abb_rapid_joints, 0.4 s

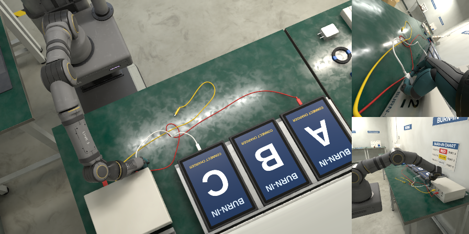R joints 12 62 9 59 -143 -66 57, 592 55 821, 16 7 -98, -9 99 6, 3, tips 19 28 90, 15 50 91, 5 38 53. Torso joints 513. Base. Camera 903 149 2081, -33 7 -94, 40 91 -7
MoveAbsJ [11.7,61.7,9.0,59.3,-142.8,-65.6,56.9], vmax, fine, tool0;
g_MoveTo 3.5;
Set_thumb [18.7,27.6,89.8];
Set_index [15.2,49.7,91.2];
Set_middle [5.3,37.7,52.9];
Set_torso [513.1];
Set_base [0.0,0.0,0.0];

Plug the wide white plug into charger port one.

MoveAbsJ [12.0,60.0,9.0,62.2,-142.4,-64.3,56.1], vmax, fine, tool0;
g_MoveTo 4.8;
Set_thumb [18.5,26.6,89.8];
Set_index [15.2,50.8,91.3];
Set_middle [5.4,37.7,53.0];
Set_base [0.1,-0.2,0.0];
